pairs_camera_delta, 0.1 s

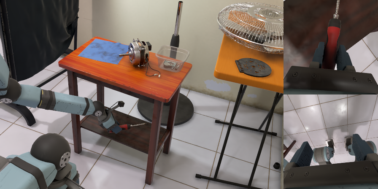R -192 254 716, -7 80 59, -36 53 -76, 94. L -128 167 1565, 48 58 66, 34 57 -75, 31. Camera 1312, 7 -80 -59

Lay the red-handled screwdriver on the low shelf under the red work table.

R: position x=+0 y=+0 z=+0 | L: position x=+17 y=+4 z=+25 rotation rx=+0.0 ry=-0.4 rz=-0.3 grip=-31
